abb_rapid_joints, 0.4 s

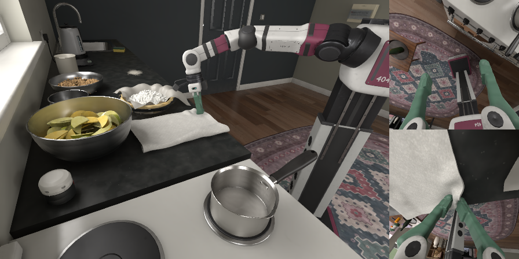R joints -40 86 44 -51 77 12, 149 -633 17, 7 25 -96, -98 -15 -11, 8. L joints 112 5 8 -156 115 -158, 527 -20 306, 0 0 -100, 0 -100 0, 100. Torso joints 776. Camera 906 -443 398, -82 -23 -52, -30 95 5
T_ROB_R: MoveAbsJ [-39.8,86.1,44.5,-50.7,77.2,11.7], vmax, fine, tool0;
T_ROB_R: g_MoveTo 7.6;
T_ROB_L: MoveAbsJ [112.4,5.0,8.2,-156.3,114.7,-157.6], vmax, fine, tool0;
T_ROB_L: g_MoveTo 100.0;
Set_torso [775.6];

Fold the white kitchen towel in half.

T_ROB_R: MoveAbsJ [-37.5,85.8,43.0,-53.4,79.0,12.8], vmax, fine, tool0;
T_ROB_R: g_MoveTo 4.7;
T_ROB_L: MoveAbsJ [113.2,5.0,6.4,-156.3,113.7,-158.0], vmax, fine, tool0;
